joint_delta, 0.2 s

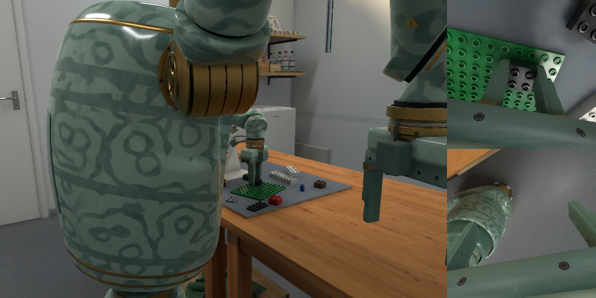R joints 13 137 -23 144 124 -50 46, 293 -373 206, 0 0 -100, 0 -100 0, 110. L joints 71 73 -83 105 -129 85 -49, 438 401 34, 1 -1 -100, 85 52 0, 30. Torso joints 257. Base. Camera -36 -654 386, 31 93 -20, 95 -32 -1

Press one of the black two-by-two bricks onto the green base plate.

R497501504499502499502500 L490493497488500487503491
